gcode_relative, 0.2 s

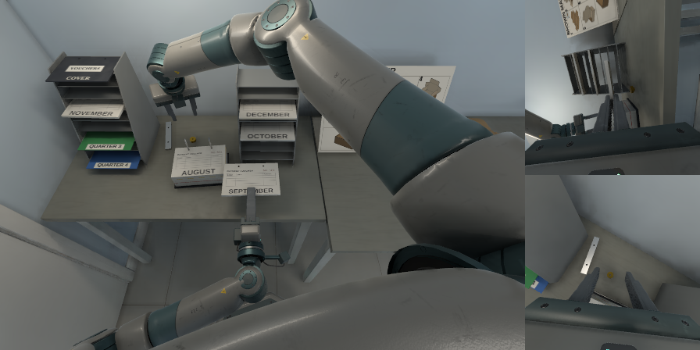R 817 33 142, 37 2 -93, 6 -100 0, 61. L 474 -104 86, 95 -29 -9, -9 2 -100, 6. Base. Camera 123 -22 715, 53 -18 -83, -31 -95 0

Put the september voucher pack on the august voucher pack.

T1 G91 G1 X0.1 Y0.4 Z-0.1
T2 G91 G1 X16.6 Y38.0 Z15.4 A-0.4 B-1.8 C1.4 S0.0
